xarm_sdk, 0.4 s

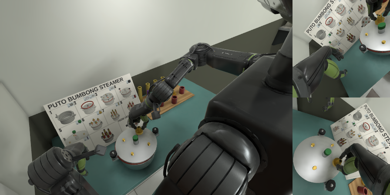R 389 108 944, 0 0 -100, 74 67 0, 10, tips 16 30 124, 16 65 125, 7 44 69, -10 42 62, -21 40 56. L 369 369 972, 0 0 -100, -93 36 0, 41, tips 15 -19 124, 23 -75 125, 6 -75 125, -10 -40 66, -22 -39 60. Base. Camera 11 356 1470, 61 -49 -62, -66 -75 -6
right.set_servo_cartesian([389.2, 107.7, 944.4, 179.9, 0.2, 132.0])
right.set_gripper_position(90)
right.move_thumb(16.0, 29.6, 123.9)
right.move_index(15.9, 65.1, 125.2)
right.move_middle(6.7, 44.5, 68.9)
right.move_ring(-9.9, 41.7, 61.9)
right.move_little(-21.4, 40.4, 55.9)
left.set_servo_cartesian([368.7, 368.6, 971.8, -179.9, 0.1, -110.8])
left.set_gripper_position(359)
left.move_thumb(15.1, -19.3, 124.0)
left.move_index(23.4, -74.7, 125.3)
left.move_middle(6.5, -75.0, 125.0)
left.move_ring(-9.7, -40.1, 66.4)
left.move_little(-21.6, -39.3, 60.0)
base.move(0.0, 0.0, 0.0)

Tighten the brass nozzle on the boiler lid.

right.set_servo_cartesian([389.2, 108.4, 944.6, 179.9, 0.2, 132.0])
right.set_gripper_position(0)
right.move_thumb(2.6, 37.5, 124.0)
right.move_index(27.8, 56.5, 124.3)
right.move_middle(6.7, 44.4, 68.1)
right.move_ring(-10.0, 41.7, 62.0)
right.move_little(-20.7, 40.4, 55.2)
left.set_servo_cartesian([368.8, 369.0, 971.7, -180.0, 0.2, -110.8])
left.set_gripper_position(361)
left.move_thumb(15.2, -19.1, 124.1)
left.move_index(23.4, -73.9, 124.8)
left.move_middle(6.0, -75.0, 125.1)
left.move_ring(-9.7, -40.5, 66.1)
left.move_little(-21.4, -38.9, 59.7)
base.move(0.0, -0.1, 0.0)
